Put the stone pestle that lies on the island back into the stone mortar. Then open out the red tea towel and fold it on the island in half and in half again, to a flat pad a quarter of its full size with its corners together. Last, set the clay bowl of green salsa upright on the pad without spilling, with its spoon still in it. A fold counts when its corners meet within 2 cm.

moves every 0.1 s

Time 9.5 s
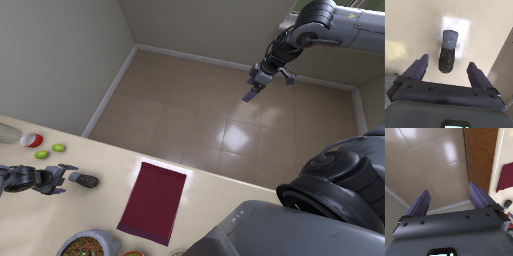C568 R560632344480598498469491405094e631544302 L350681255493600502529500596094e387588193

R492533486502475507500e510540501
R485533483502472507500e506540504
R478533481502469507500e500540509
R472532480503467507500e493539511
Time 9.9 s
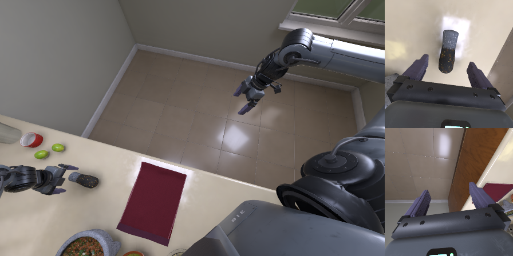C568 R552646336471595489514493401094e633562304 L350682255493600502529500596094e387588193

R468529478505465508500e489538514
R465527476506464508500e485533516
R462523476507463507500e480527518
R457521473509456508500e473527522
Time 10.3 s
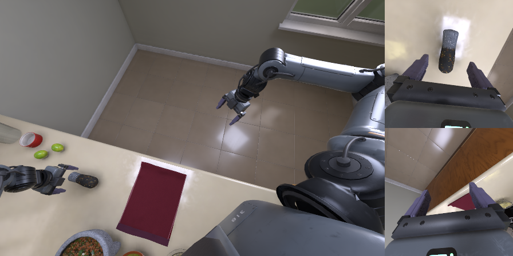C568 R537657326469593481563506423094e627576310 L350681255493600502529500596094e387588193

R457519473510455507500e467524524
R465515476509459506500e468515522
R470512479510460505500e467509521
R473510481511460504500e467505520
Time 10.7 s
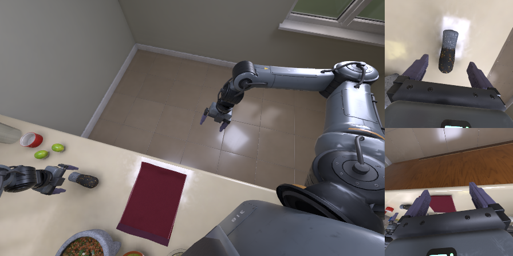C568 R522664316475594477596521479094e612584320 L350681255493600502529500596094e387588193

R477508483511461503500e466500519
R482507487511463502500e467496517
R486506490510465501500e469493515
R489505494510467500500e471491513
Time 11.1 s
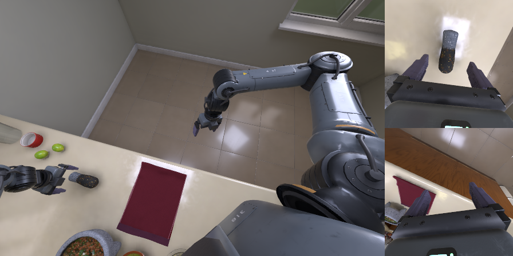C568 R514667310484597481590522537094e597583328 L350681255493600502529500596094e387588193

R492504498510468500500e473489511
R495503500510471499500e474488509
R498502502509474498500e476485508
R499501504508477497500
